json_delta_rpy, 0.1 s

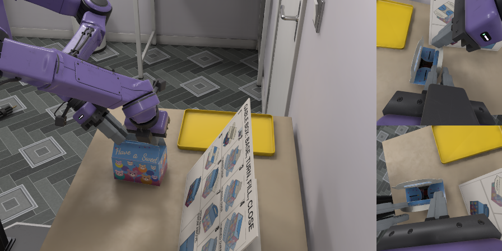R 567 -49 145, 4 47 -88, 100 -9 0, 0. L 480 -54 149, 70 -11 -70, -10 -99 5, 15. Base. Camera 761 -916 837, -10 80 -59, 99 12 0

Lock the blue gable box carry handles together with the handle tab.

{"left": {"position": {"x": -2.8, "y": 2.0, "z": 3.7}}}
